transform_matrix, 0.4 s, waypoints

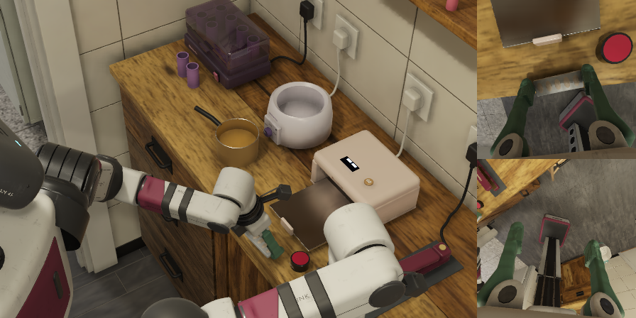R 510 93 371, 0 0 -100, 0 -100 0, 100. L 310 516 24, 22 27 -94, 77 -64 0, 78. Camera 521 -516 1305, -17 69 -71, 97 24 -1
right matrix: 1.000 0.000 0.001 0.510 0.000 -1.000 0.000 0.093 0.001 0.000 -1.000 0.371; gripper: 0.100
left matrix: 0.601 0.769 0.218 0.310 0.722 -0.639 0.265 0.516 0.343 -0.003 -0.939 0.024; gripper: 0.078

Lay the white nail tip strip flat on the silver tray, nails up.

right matrix: 1.000 0.000 0.000 0.510 0.000 -1.000 0.000 0.092 0.000 0.000 -1.000 0.372
left matrix: 0.602 0.769 0.217 0.309 0.722 -0.639 0.265 0.516 0.342 -0.003 -0.940 0.054; gripper: 0.069
